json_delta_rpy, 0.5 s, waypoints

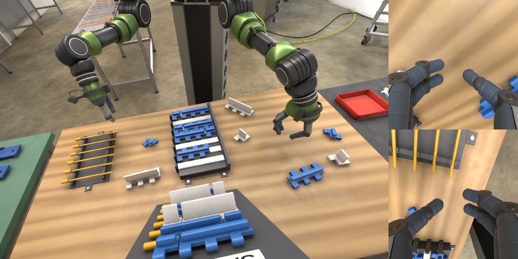R 458 -182 122, -6 -7 -100, -68 -73 9, 27, tips 0 -22 145, 12 21 146, -12 21 146. L 323 448 67, -2 -10 -99, 33 94 -10, 26, tips 0 22 145, 12 -21 147, -12 -21 147. Base. Camera 778 328 576, -57 -29 -77, -35 93 -10

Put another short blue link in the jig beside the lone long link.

{"right": {"position": {"x": 0.0, "y": 0.1, "z": 0.0}, "rotation": {"roll": -0.1, "pitch": 0.0, "yaw": 0.0}, "thumb": {"thumb_x": 0.0, "thumb_y": -0.1, "thumb_z": 0.0}, "index": {"index_x": 0.0, "index_y": -0.6, "index_z": -0.6}, "middle": {"middle_x": 0.0, "middle_y": -0.6, "middle_z": -0.6}}, "left": {"position": {"x": -80.7, "y": 149.6, "z": -9.6}, "rotation": {"roll": 0.8, "pitch": 0.5, "yaw": 21.0}, "thumb": {"thumb_x": 0.0, "thumb_y": -0.8, "thumb_z": -0.4}, "index": {"index_x": 0.0, "index_y": -0.2, "index_z": 0.1}, "middle": {"middle_x": 0.0, "middle_y": -0.1, "middle_z": -0.1}}, "base": {"forward": 0.1, "left": 0.2, "turn_left": 0.0}}
